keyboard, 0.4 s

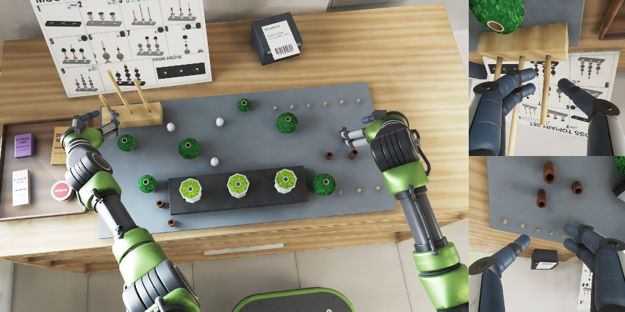R 301 954 408, -29 87 41, -81 1 -59, 45, tips 0 -31 145, 12 30 147, -12 30 147. L -345 981 452, 18 57 80, -98 0 22, 29, tips 0 24 145, 12 -23 147, -12 -23 147. Camera 1082, -1 94 33, 100 1 0

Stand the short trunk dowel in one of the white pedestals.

R> x1 L> d5 f7 w17
